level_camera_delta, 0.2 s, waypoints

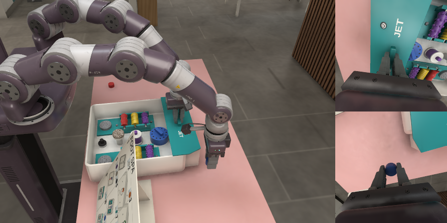R 141 701 562, -1 100 1, -4 -1 100, 31. L 43 736 800, 0 100 0, -99 0 -15, 13. Base. Camera 1637, 0 66 75, 100 0 0

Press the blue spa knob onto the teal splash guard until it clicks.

R500500500500500500492 L500500500500500500487 B500500500
